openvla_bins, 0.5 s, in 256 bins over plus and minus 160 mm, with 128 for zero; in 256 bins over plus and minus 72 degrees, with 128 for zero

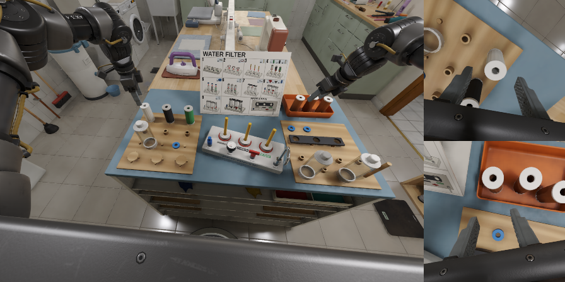R 461 -194 673, -10 28 95, 95 -27 18, 48. L -325 -194 679, 0 59 80, -27 -78 57, 66. Camera 1462, 0 -60 -80

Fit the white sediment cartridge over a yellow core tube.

132 155 125 115 116 99 112 128 128 128 128 128 128 152
